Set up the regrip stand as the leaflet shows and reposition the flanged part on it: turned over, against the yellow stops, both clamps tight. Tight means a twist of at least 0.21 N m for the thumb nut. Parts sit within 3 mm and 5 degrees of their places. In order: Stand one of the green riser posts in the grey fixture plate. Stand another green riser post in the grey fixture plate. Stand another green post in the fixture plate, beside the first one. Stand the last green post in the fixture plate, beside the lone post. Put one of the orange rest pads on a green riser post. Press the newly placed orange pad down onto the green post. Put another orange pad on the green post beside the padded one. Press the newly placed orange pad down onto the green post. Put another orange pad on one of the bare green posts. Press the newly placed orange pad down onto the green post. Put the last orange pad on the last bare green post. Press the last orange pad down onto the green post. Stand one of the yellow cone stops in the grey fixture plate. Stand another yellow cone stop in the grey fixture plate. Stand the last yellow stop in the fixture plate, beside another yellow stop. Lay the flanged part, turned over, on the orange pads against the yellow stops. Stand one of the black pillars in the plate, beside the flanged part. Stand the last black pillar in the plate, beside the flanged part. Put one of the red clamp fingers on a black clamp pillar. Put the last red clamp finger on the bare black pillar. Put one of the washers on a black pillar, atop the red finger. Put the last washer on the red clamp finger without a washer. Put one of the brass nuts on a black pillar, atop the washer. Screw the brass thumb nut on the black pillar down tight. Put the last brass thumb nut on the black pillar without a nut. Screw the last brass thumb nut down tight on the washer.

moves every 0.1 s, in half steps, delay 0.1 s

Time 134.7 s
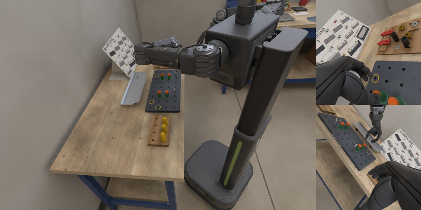C542 R574637549500600500401500485080t513490603i518589604m503590605r489590602l476588586e661580521 L499649518500600500568500426034t513484605i520437606m506437605r492466556l482467549e475588438

hold
hold
L501496496
hold
B500498503
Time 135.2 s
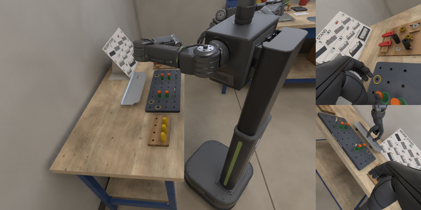C542 R574637550500600500401500485080t513490603i518589604m503590605r489590602l476588586e661580521 L499647519500600500568500426035t513484605i520437606m506437605r492466556l482467549e475584438

B502492512
B505484524
B507476536
B509468547
B512462558
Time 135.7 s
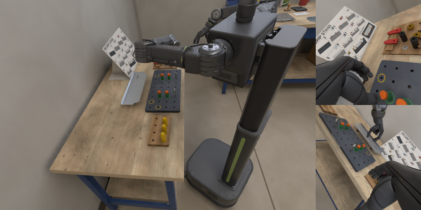C542 R567637555500600500403500476080t513490603i518589604m503590605r489590602l476588586e657580532 L494647518500600500574500432035t513484605i520437606m506437605r492466556l482467549e477584437

B514457566
B515453571
B516451575
B516450576
B516451575
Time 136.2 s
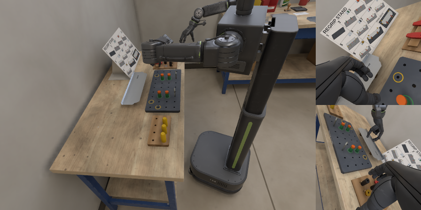C542 R542637569500600500412500452080t513490603i518589604m503590605r489590602l476588586e636580568 L481647515500600499589500454035t513484605i520437606m506437605r492466556l482467549e485584432

B515453572
B514456567
B512461560
B510467550
B508474539
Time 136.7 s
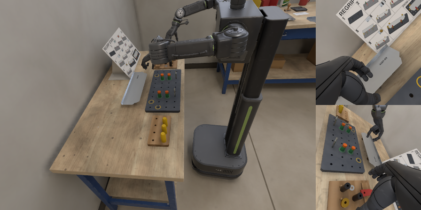C542 R515637576500600500427500432080t513490603i518589604m503590605r489590602l476588586e605580600 L470647508500600499597500477035t513484605i520437606m506437605r492466556l482467549e495584428

B506481528
B503490515
hold
hold
hold
